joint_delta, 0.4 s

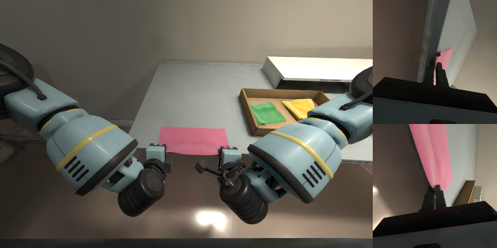R joints 131 21 -131 139 24 -96 45, 448 -126 12, 81 -5 -59, 59 -4 81, 6. L joints 135 14 -133 135 -155 88 46, 458 82 12, 80 -5 -59, 59 -3 81, 7. Torso joints 339. Base. Head 0 49. Camera 214 0 437, 66 0 -75, 0 -100 0

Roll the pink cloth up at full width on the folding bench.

R512512523517545515485495 L515514520517542481484501 B500500500
